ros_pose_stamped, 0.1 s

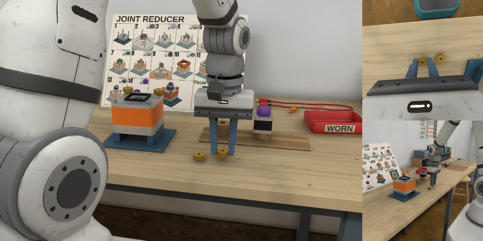R 421 -158 31, -1 0 -100, -1 100 0, 24. Base. Camera -222 -220 334, 91 21 -35, 22 -97 -1
pose: {position: {x: 0.4205, y: -0.1575, z: 0.0311}, orientation: {x: 0.005, y: -1.000, z: 0.002, w: 0.003}}
gripper: {position: 0.0240}
base: {forward: 0.0000, left: 0.0000, turn_left: 0.000}

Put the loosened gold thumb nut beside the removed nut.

pose: {position: {x: 0.4196, y: -0.1579, z: 0.0289}, orientation: {x: 0.001, y: -1.000, z: 0.003, w: 0.003}}
gripper: {position: 0.0191}
base: {forward: 0.0001, left: 0.0000, turn_left: 0.000}
